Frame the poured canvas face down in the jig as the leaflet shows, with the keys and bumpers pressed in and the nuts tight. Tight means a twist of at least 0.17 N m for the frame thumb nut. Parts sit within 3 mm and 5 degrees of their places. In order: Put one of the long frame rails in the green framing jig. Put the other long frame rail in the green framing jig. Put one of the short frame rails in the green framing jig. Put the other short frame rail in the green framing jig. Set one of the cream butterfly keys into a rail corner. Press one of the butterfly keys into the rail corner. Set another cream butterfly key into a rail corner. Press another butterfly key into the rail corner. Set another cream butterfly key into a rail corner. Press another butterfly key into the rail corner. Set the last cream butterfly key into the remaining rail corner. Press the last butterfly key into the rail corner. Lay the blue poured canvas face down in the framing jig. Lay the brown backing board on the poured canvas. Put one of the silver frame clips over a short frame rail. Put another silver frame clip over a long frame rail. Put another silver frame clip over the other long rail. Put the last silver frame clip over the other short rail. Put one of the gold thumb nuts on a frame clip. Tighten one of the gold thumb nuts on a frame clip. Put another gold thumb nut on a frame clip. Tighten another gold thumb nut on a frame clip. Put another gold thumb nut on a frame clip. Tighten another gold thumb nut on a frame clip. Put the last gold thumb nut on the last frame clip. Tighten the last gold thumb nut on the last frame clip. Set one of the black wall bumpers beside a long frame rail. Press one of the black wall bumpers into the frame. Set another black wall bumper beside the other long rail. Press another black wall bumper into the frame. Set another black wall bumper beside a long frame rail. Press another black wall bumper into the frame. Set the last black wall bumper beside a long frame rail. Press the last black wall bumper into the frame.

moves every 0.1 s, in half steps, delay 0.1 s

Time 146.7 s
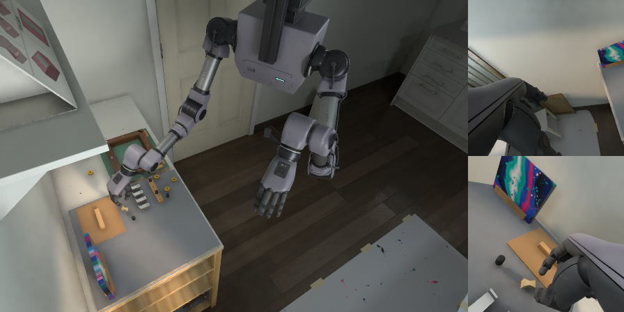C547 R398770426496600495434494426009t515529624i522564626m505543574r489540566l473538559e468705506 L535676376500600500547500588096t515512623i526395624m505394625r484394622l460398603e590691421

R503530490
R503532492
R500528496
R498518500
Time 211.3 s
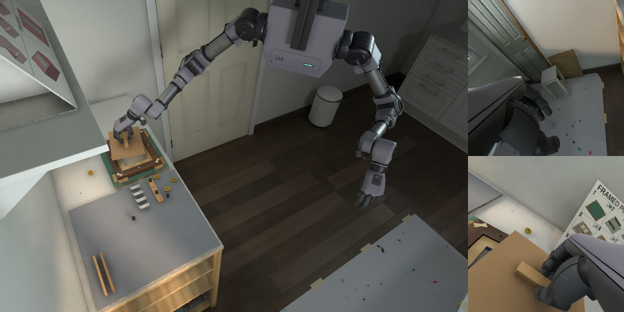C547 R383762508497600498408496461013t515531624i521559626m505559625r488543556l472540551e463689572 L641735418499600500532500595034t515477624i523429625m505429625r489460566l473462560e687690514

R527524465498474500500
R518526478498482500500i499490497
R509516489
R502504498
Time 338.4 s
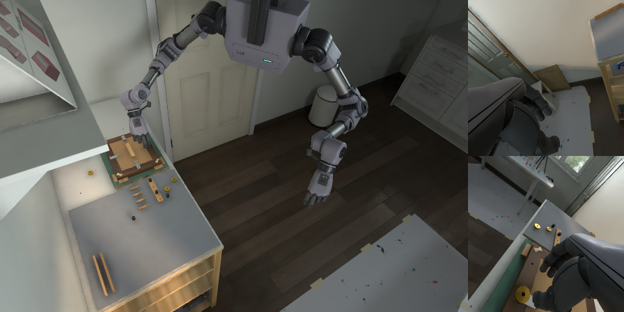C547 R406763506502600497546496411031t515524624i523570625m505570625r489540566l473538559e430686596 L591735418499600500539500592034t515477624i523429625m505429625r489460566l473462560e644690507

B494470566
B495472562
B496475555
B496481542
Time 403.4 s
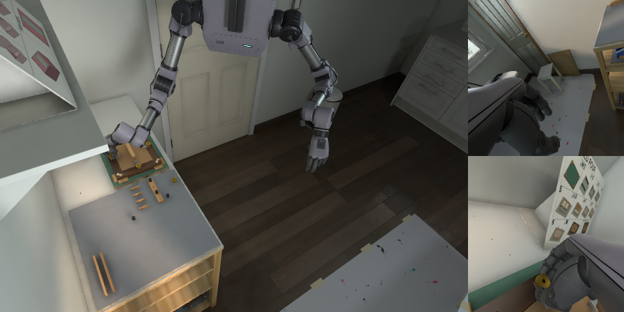C547 R368769489496600500411497545017t514531624i522564625m505562625r488543556l472540551e428707551 L597735461499600500514501599034t515477624i523429625m505429625r489460566l473462560e624690564

R500496504502398500500t500499500i500501500
R500496500500392500500i500501500m500501500
R500496500500388500500t499499500i500501500m500501500
R500498502498390500500t500497500i500503500m500503500
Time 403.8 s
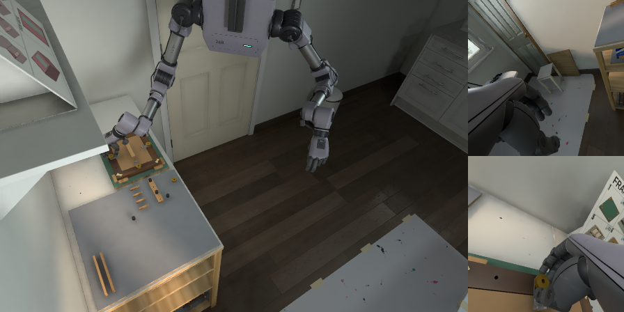C547 R369769490497600499404497474021t515529624i522566625m505564625r488543556l472540551e425708569 L597735461499600500514500599034t515477624i523429625m505429625r489460566l473462560e625690564

R500498502498390498500i500503500m500503500
R500498502498394498500i500502500m500503500
R500496500498402500500i500499500
R498498502498410498500t500499500i500499500m500502500r500498504l500499504
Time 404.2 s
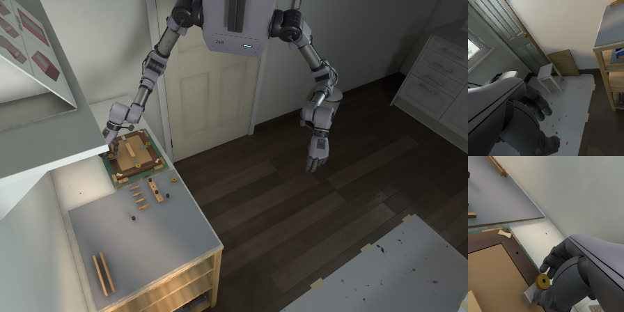C547 R369769490498600498451497413027t515526624i522569625m505567625r488543556l472540551e412701585 L597735461499600500514500599034t515477624i523429625m505429625r489460566l473462560e625690564

R498500502500416498500r500497506l501498505
R496500500500420498500i500501500r500498506l500498505
R498500500500420498500t500499500r500499505l500499504
R498500500500416498500t500503500i500497500m500496500r500500505l500500504
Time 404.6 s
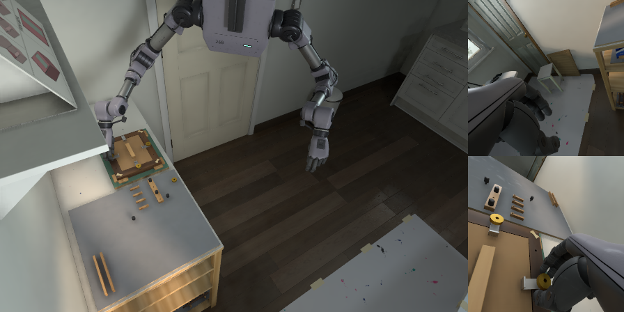C547 R369769490500600497510497401028t515526624i522569625m505569625r489540562l473538557e399692584 L597735461499600500514500599034t515477624i523429625m505429625r489460566l473462560e624690564

R496500498500412498500t500504500i500495500m500495500
R498498496500416496500t500504500m500499500l500500501
R502496498500448496500t500504500i500500499
R504498502500480498500t500503500i500501500
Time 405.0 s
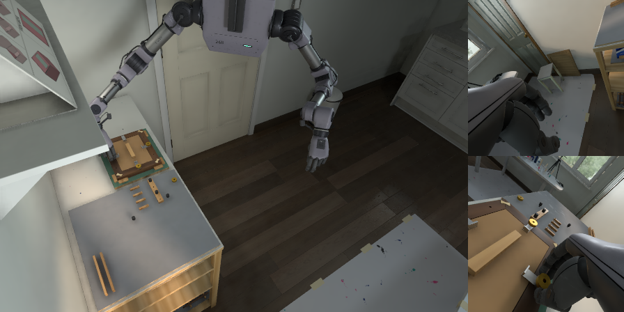C547 R368769490502600497564496424022t515529624i522565625m505566626r489540566l473538560e394689567 L597735461499600500514501599034t515477624i523429625m505429625r489460566l473462560e624690564

Rt500502499i500498500m500497499
Rt501505498i500495499m500495498r500500498l500500498
Rt501507498i500494499m500494498r500500497
Rt501504499i500498499m500497499r500500497l500500497
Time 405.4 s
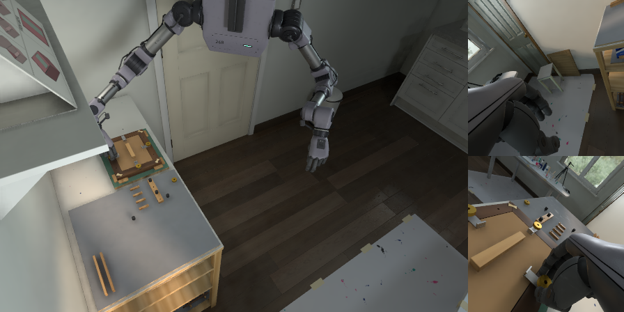C547 R369770490503600497567496426018t515531624i522563625m505565625r489540565l473538558e395689565 L597735461499600500514500599034t515477624i523429625m505429625r489460566l473462560e624690564

R498498498500526500500t501505499r500500497
R498500496502566500500i500498500r500500497l500500498
R498500498502586500500t500507499r500500497l500500498
R500498498498584500500t500507498i500496499m500496499r500500497l500500498
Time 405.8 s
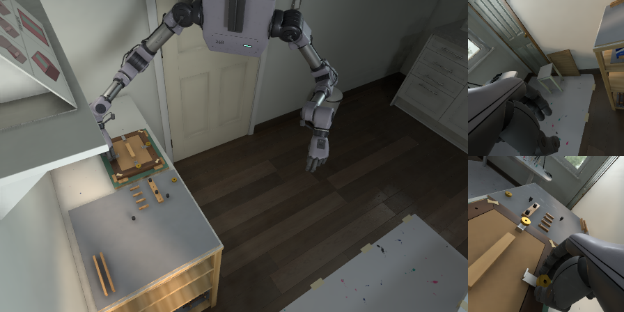C547 R368770490502600498541498409018t516531624i522563625m505565625r489540561l473538556e395689572 L597735461499600500514500599034t515477624i523429625m505429625r489460566l473462560e625690564

R500498498498582502500t500508498r500501497l500501498
R500500498498580502500i500495499m500495499r500501497l500501498
R500500498498580502500t500509498l500501498
R500498498498584502500t500510497m500495498r500501498l500501498
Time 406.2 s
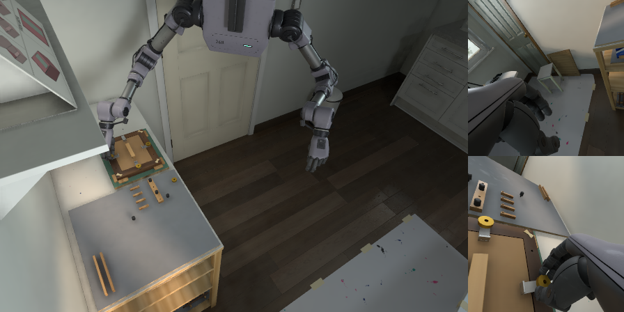C547 R369769490500600497482497402017t515531624i522563625m505564625r488541557l473539553e401694584 L597735461499600500514500599034t515477624i523429625m505429625r489460566l473462560e625690564

R500500498498588502500
R498500496500596502500
R498500496500606502500
R498500496500612502500
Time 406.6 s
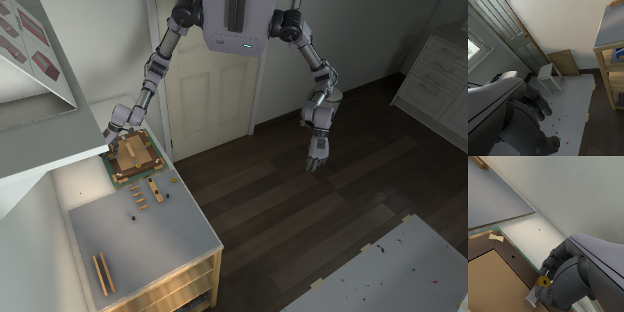C547 R369769489498600497424497435017t514531624i522562625m505564625r488542556l472539551e415703583 L597735461499600500514500599034t515477624i523429625m505429625r489460566l473462560e624690564

R498500498502612502500
R498500498502612500500
R498500500502610500500
R498500500504608500500i500496499r500501500l500501499
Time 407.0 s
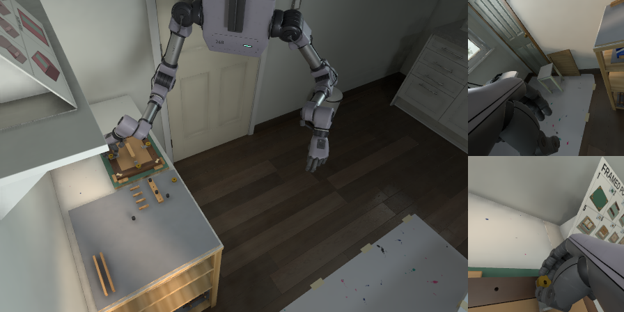C547 R368769489497600498401497512017t514531624i522562625m505564625r488542556l472539551e426709564 L597735461499600500514500599034t515477624i523429625m505429625r489460566l473462560e624690564

R500498500504546500500t501504499i500498499m500497499
R502496502504458500500t500499500i500501500m500501500r500499500l500499500
R501498506502406500500r500499500l500499501
R500496504500390500500t499499500i500501500m500501500
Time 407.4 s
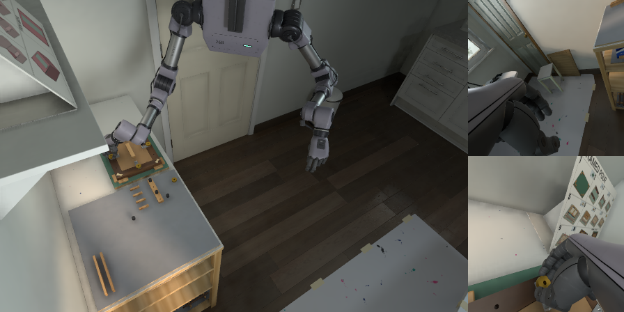C547 R368769489497600500402497521019t515530624i522563625m505565625r488542556l472539551e428708555 L597735461499600500514500599034t515477624i523429625m505429625r489460566l473462560e624690564

R500498504500388500500i500501500m500501500
R500500504500390500500t499499500i500502500m500502500
R500498502500390500500t500497500i500504500m500503500
R498498502500392498500t500496500m500502500
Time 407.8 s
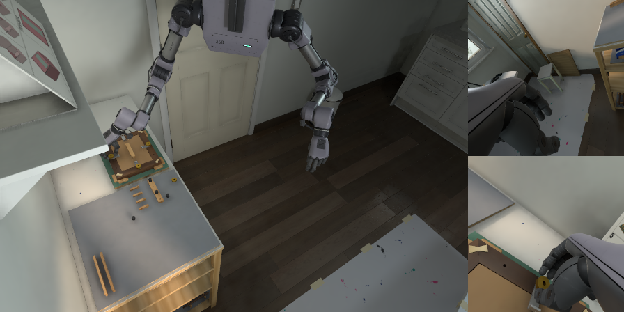C547 R369769489497600498418497443023t514528624i522565625m505567625r488542556l472539552e420706577 L597735461499600500514500599034t515477624i523429625m505429625r489460566l473462560e625690564

R498500502498400498500
R496500502498410498500t500499500i500502500r500499503l500499502
R498500502500416498500r500499505l500499505
R496500502500420498500t501500500r500499505l500498505
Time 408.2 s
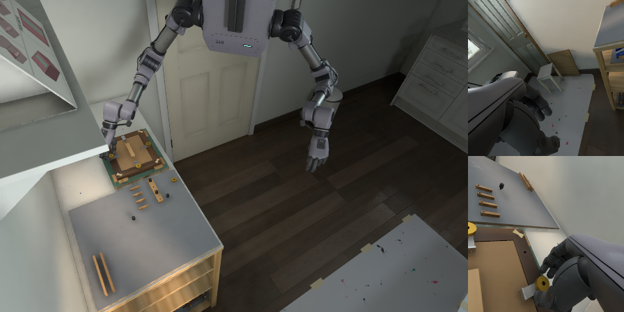C547 R368769489499600497476497403028t514525624i522568625m505568625r488541557l473539553e406697586 L597735461499600500514500599034t515477624i523429625m505429625r489460566l473462560e625690564

R496500500500420498500r500499506l500499505
R498500500500420498500t501502500i500498500m500498500r500499506l500500504
R498500498500412498500t500505500i500496500m500495500
R500498498500406496500i500496500l500500501
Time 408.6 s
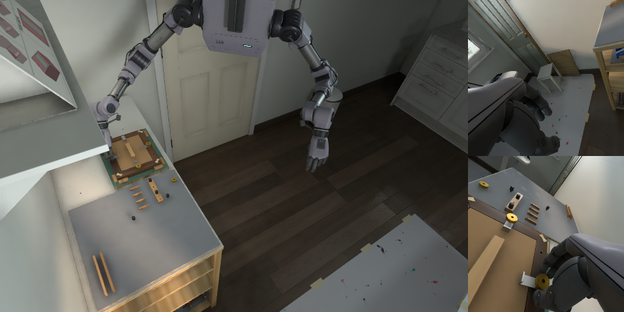C547 R368770490500600497535498406026t515526624i522567625m505567625r489540565l473538559e396690579 L597735461499600500514500599034t515477624i523429625m505429625r489460566l473462560e624690564

R502494496500436496500t500504500i500495500m500495500
R504496498500474496500t500501500i500501500m500495500
Rt500499500i500502500m500495500
Rt501502500i500499500m500500499
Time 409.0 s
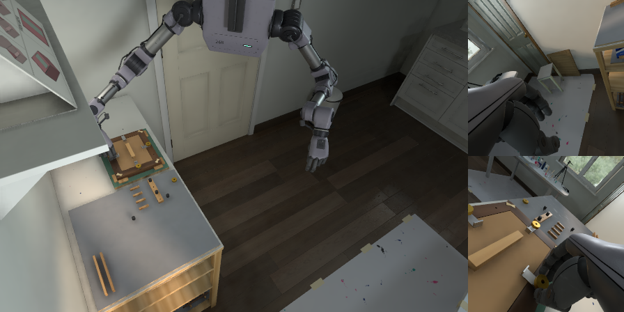C547 R368769489502600497567496426020t514528625i522565625m505561626r489540566l473538560e395689564 L597735461499600500514500599034t515477624i523429625m505429625r489460566l473462560e624690564

Rt501507498i500495499m500499498r500500499l500500499
Rt502511498i499494499m500498499r500500497l500500497
R500500500500502500500t501507499i500497500m500498500
R500500502502530500500t501507498i500497499m500497499r500500497l500500497
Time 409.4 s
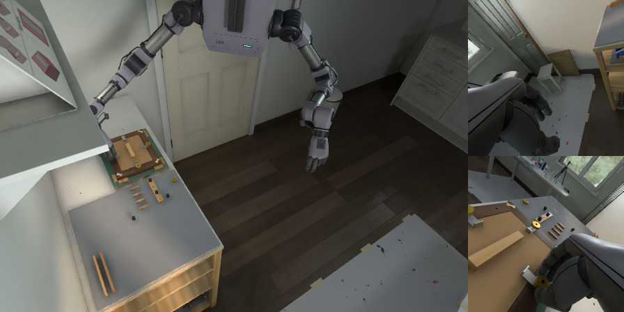C547 R368769489503600497567496426018t514529624i522563625m505561625r489540564l473538558e395689563 L597735461499600500514500599034t515477624i523429625m505429625r489460566l473462560e624690564

R502502504502568502500t502508498i500496499r500500497
R505502506500586502500m500496499r500500497l500500498
R504502504498588500500t502509498i500495499m500496499r500500497l500500498
R504502502498584500500t502510497i499494498m500494498r500501497l500501498
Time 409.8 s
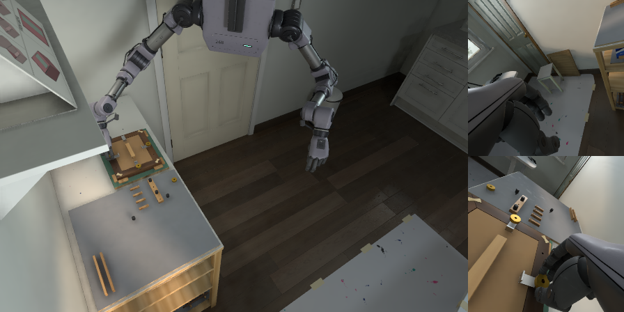C547 R368769490501600498524498403017t514530624i522564625m505562625r489540560l473538555e395690577 L597735461499600500514500599034t515477624i523429625m505429625r489460566l473462560e625690564

R504502500498582500500l500501498
R504502500498582500500r500501498l500501498
R504500500498582500500r500501498l500501498
R504502498498592502500
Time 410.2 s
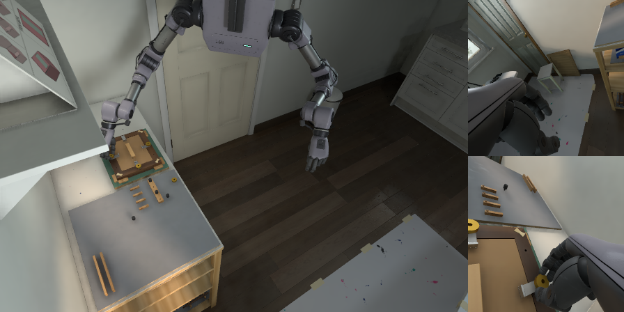C547 R368769490500600497465498406017t514530624i522563625m505561625r488541557l473539552e405696586 L597735461499600500514500599034t515477624i523429625m505429625r489460566l473462560e624690564

R504502498500602502500
R504502498500610502500r500501499l500501499
R502502496500612502500
R502502496500612502500
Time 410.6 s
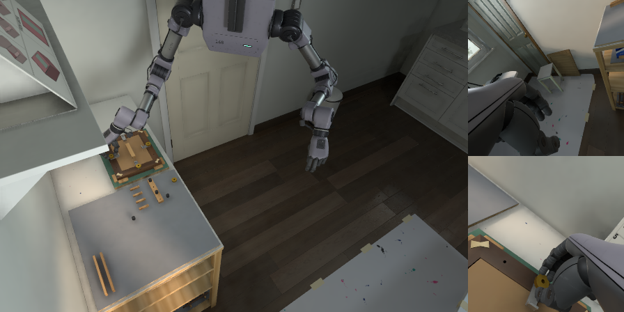C547 R368769490498600498410497456017t514530624i522563625m505561625r488542556l472540551e419706579 L597735461499600500514500599034t515477624i523429625m505429625r489460566l473462560e624690564

R502502496502610502500
R500502496502612502500
R500500496502604500500t502509498i500496499m500497498
R500498496502530500500t501503500i500499500m500499500
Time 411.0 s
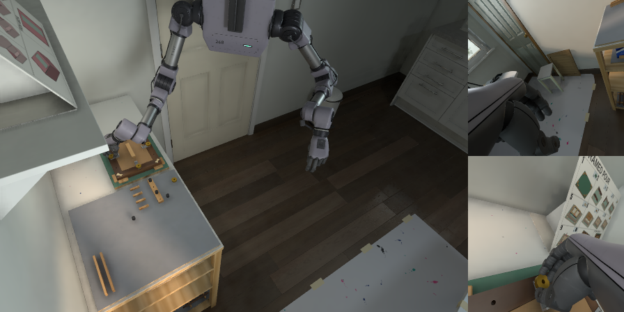C547 R368770490497600500406497535017t514530624i522563625m505561625r488543555l472540551e428708557 L597735461499600500514501599034t515477624i523429625m505429625r489460566l473462560e624690564

R500498498502444502500t501500500i500501500m500500501
R502498502500400502500t500499500m500500499
R502496502500390500500i500501500m500501500
R500496500500388500500t499499500m500502500
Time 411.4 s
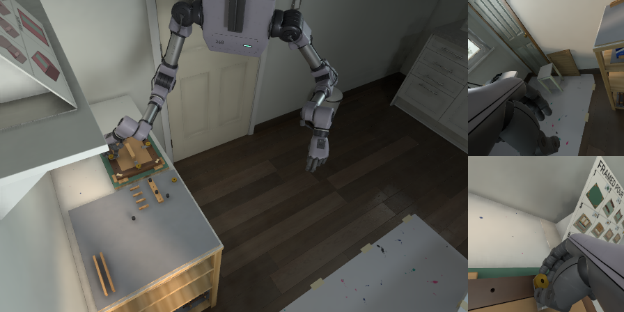C547 R368769490497600500400497497020t514529624i522566625m505562625r488543555l472540551e427709562 L597735461499600500514500599034t515477624i523429625m505429625r489460566l473462560e624690564

R500496500500388500500t500497500i500501500m500503500
R502498500498390498500t500496500i500503500m500504500
R500498502498394498500t500498500
R500498502498404498500m500502500
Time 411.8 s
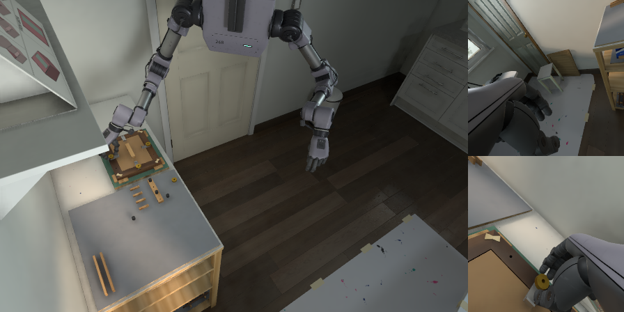C547 R369769490498600498434497425026t514526624i522568625m505566625r488543555l472540551e416704582 L597735461499600500514500599034t515477624i523429625m505429625r489460566l473462560e625690564

R498498500498412498500i500499500
R498500500500416498500m500499500
R496500502500420498500m500501500r500499503l500499503
R498500500500420498500t501499500i500501500r500498505l500499504
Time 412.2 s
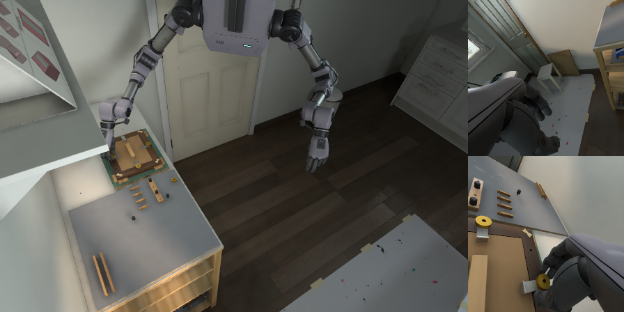C547 R369769490499600497493497400027t514526624i522568625m505567625r488543556l472540551e403695585 L597735461499600500514500599034t515477624i523429625m505429625r489460566l473462560e625690564

R498502500500416498500t501503500i500497500m500499500r500498510l501498508
R498502498500412498500t501505500i500495500m500499500
R498498498500412496500i499495500
R502496498500442496500t500504500i500499500
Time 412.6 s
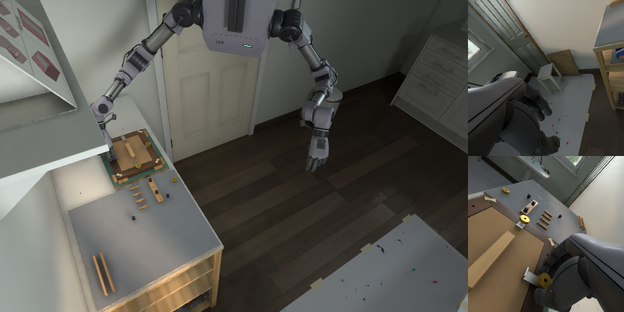C547 R368770490501600497553497415022t515529624i522566626m505567625r489540565l473538559e395690574 L597735461499600500514500599034t515477624i523429625m505429625r489460566l473462560e624690564

Rt500504500
Rt500503499i500497499m500498499
Rt501507498i500494499m500496499r500500498l500500498
Rt501510497i499493498m500494498r500500497
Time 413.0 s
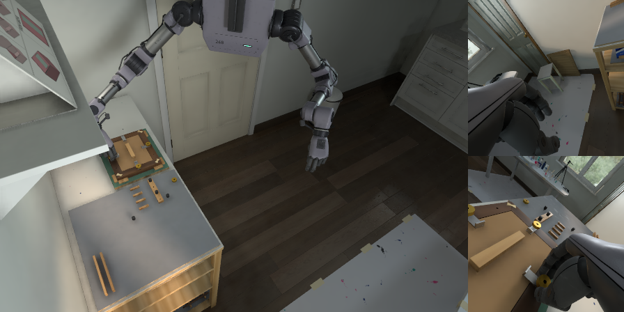C547 R368770490502600497567496425020t514530625i522564626m505567625r489540566l473538559e395689564 L597735461499600500514500599034t515477624i523429625m505429625r489460566l473462560e624690564

Rm500496499r500500497l500500497
R498500500502522500500t502511497m500496499r500500497
R498502498502564500500r500500497l500500498
R498502500500588500500i500494499r500500497l500500498
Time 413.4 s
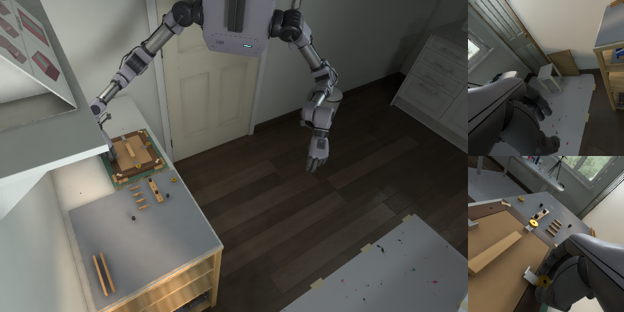C547 R368770490502600498562497421018t514531624i522563625m505564625r489540562l473538556e395689566 L597735461499600500514500599034t515477624i523429625m505429625r489460566l473462560e624690564

R500500502498586500500t501510497r500500497l500500498
R500500500498580502500
R500502500498580502500i499492498r500501497l500501498
R500500498498580502500
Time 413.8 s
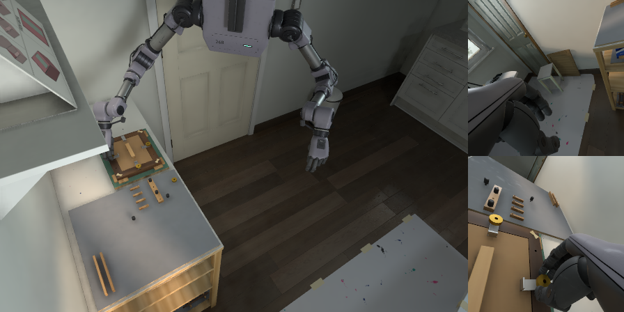C547 R368770490501600497496497400017t515532624i522563626m505565625r488540558l473538554e399692583 L597735461499600500514500599034t515477624i523429625m505429625r489460566l473462560e625690564

R500500498500582502500
R498502498500590502500r500501499l500501499
R498502498500600502500
R498500500500608502500
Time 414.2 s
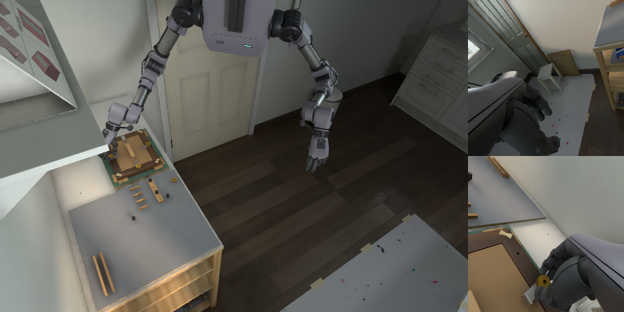C547 R369770489500600497437497422017t515531624i522562626m505564625r488542556l472539552e411701584 L597735461499600500514500599034t515477624i523429625m505429625r489460566l473462560e624690564

R498500500502612502500
R496500500502612502500
R498500500502614502500
R498500500504610502500
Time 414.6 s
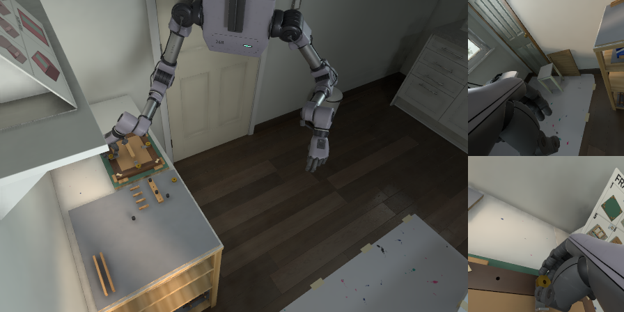C547 R368770489498600497400498493017t515531624i522562626m505564625r488542556l472540552e424708570 L597735461499600500514501599034t515477624i523429625m505429625r489460566l473462560e624690564

R498500502504604502500t500509498i500495499r500501500l500501499
R500498502504538502500t500504499i500498499m500499499
R502496502504450500500t501500500i500501500m500501500r500499500l500499500
R501496506502402500500t501500500r500499500l500499501
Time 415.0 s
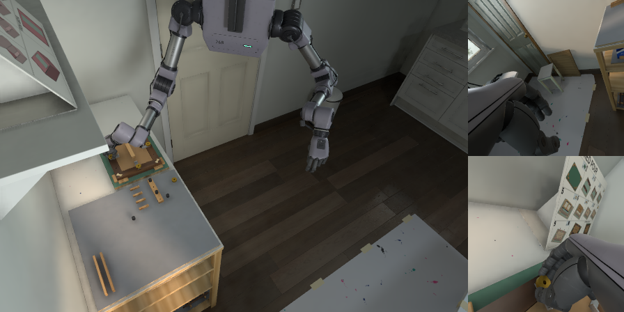C547 R368769489497600500407497536018t514530624i522563626m505565625r488543556l472540551e428707551 L597735461499600500514501599034t515477624i523429625m505429625r489460566l473462560e624690564

R500496504502392500500t500499500i500501500m500501500
R500496502500390500500i500501500
R498496502500390500500t499498500i500502500m500503500
R498498504500390500500t499496500i500503500m500503500
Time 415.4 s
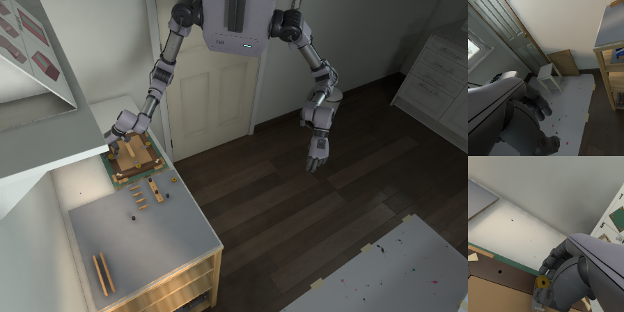C547 R368769489497600499409497459022t515529624i522565626m505566625r488542556l472539552e423708573 L597735461499600500514500599034t515477624i523429625m505429625r489460566l473462560e625690564

R500500502498392498500t500497500i500503500m500502500r500500502l500500501
R500498502498400498500i500503500r500499505l500499504
R498498502498410498500r500498506l500499505
R498500502500416498500m500501500r500499506l500499505
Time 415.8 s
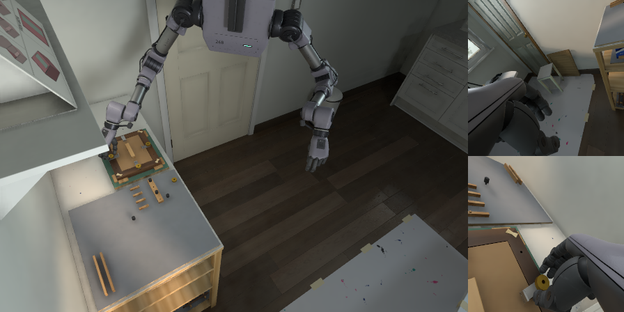C547 R369769490499600498456497410028t515526624i522568626m505568625r488542558l473539553e409699586 L597735461499600500514500599034t515477624i523429625m505429625r489460566l473462560e625690564

R496502502500420500500t500499500r500499505l500499504
R496500500500420498500i500500499
R498500500500418498500t500502500i500495499m500498500r500500502
R496498498500410498500t500505500i499494499m500496500
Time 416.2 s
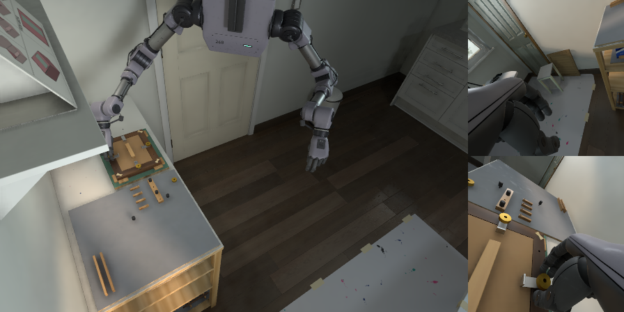C547 R368770490500600498522498402029t515525624i522569625m505569625r489540565l473538559e397691581 L597735461499600500514500599034t515477624i523429625m505429625r489460566l473462560e624690564

R498500498500408498500i500496500
R500496496498440496500t500504500i500501500m500501500
R502498500500478496500t500504500
R502500502t500502499i500498500m500499500
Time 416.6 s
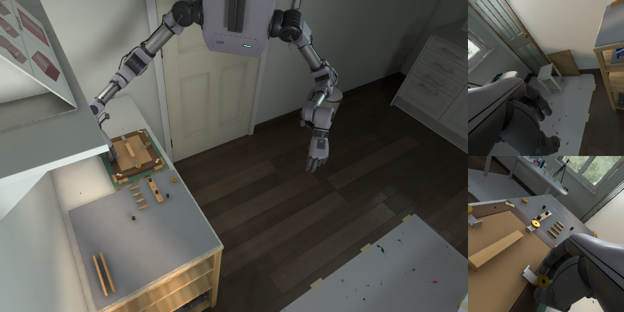C547 R368769490502600497567496425022t515530624i522566625m505567625r489540566l473538559e395689565 L597735461499600500514500599034t515477624i523429625m505429625r489460566l473462560e624690564

Rt501505498i500495499m500495499r500500498l500500499
Rt501509497i499493498m500494498r500500497l500500497
Rt501508498i500496499m500496499r500500497
R500500498500522502500t500506499i500498500m500498500r500500497l500500498
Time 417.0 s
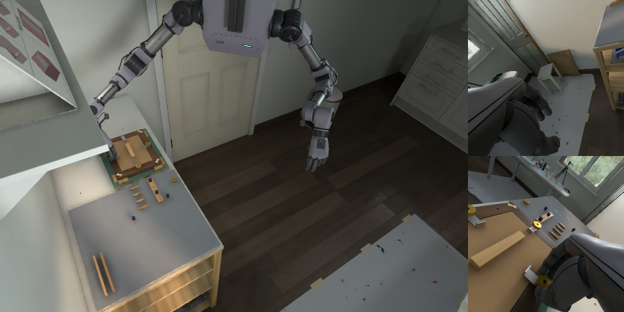C547 R368770490503600498567496426018t515531624i522563625m505565624r489540564l473538558e395689563 L597735461499600500514500599034t515477624i523429625m505429625r489460566l473462560e624690564

R500500498500560502500r500500497l500500498
R502500500500586502500t500507498i500497499m500497499r500500497l500500498
R502500498498588500500t501508498i500496499m500496499r500500497l500500498
R502500498498584500500t501509498i500495499m500495499r500501497l500501498
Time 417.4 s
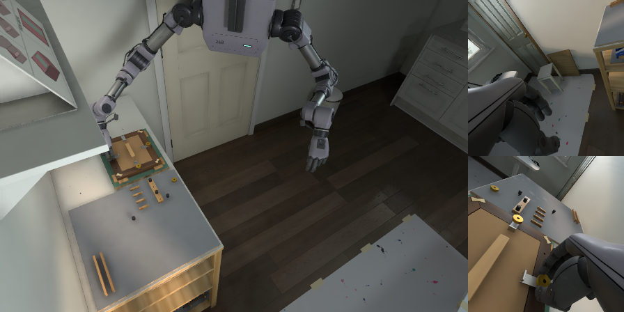C547 R368770490501600498527498404017t515532624i522563625m505565625r489540560l473538555e395690576 L597735461499600500514500599034t515477624i523429625m505429625r489460566l473462560e625690564

R500500498498580502500m500495498l500501498
R500500498498580502500t501510497i500495499m500494498r500501498l500501498
R500500498498582502500r500501498
R500502498500590502500
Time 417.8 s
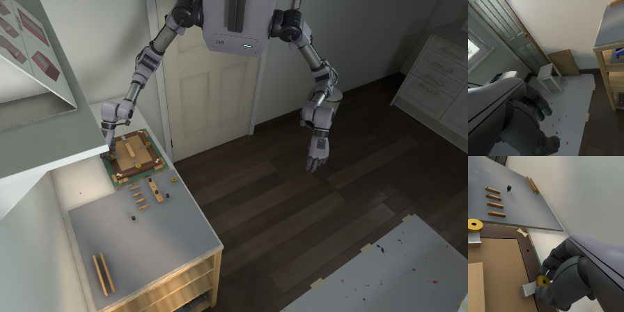C547 R369769490500600497468497405017t515532624i522563625m505564625r488541557l473539552e404696585 L597735461499600500514500599034t515477624i523429625m505429625r489460566l473462560e624690564

R500502498500598502500r500501499l500501499
R500502498500608502500
R498502498500612502500
R498502498502610502500
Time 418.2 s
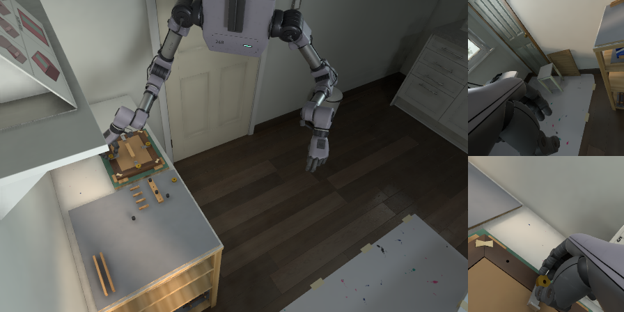C547 R369770489498600497412497452017t515532624i522563625m505564625r488543556l472540551e419705579 L597735461499600500514500599034t515477624i523429625m505429625r489460566l473462560e624690564

R498500498504610502500
R498500500504610502500
R498500500504610502500m500495499l500501500
R500498500504546502500t501504499i500498499m500498499
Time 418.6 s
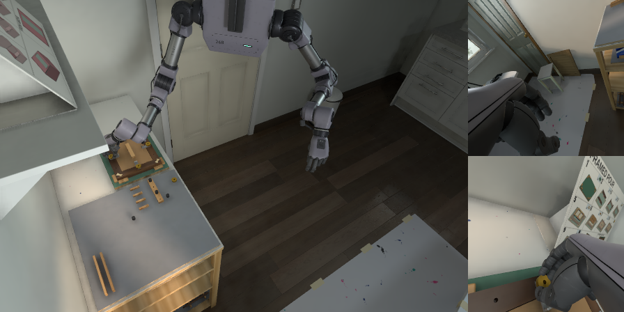C547 R368770489497600500405497532017t515531624i522562625m505564625r488543556l472540551e427708558 L597735461499600500514501599034t515477624i523429625m505429625r489460566l473462560e624690564

R502498500502458500500t500499500i500501500m500500499l500499500
R503498506502406500500m500500499l500499500
R500494504502390500500i500501500m500501500
R500496502500390500500t499500500i500501500
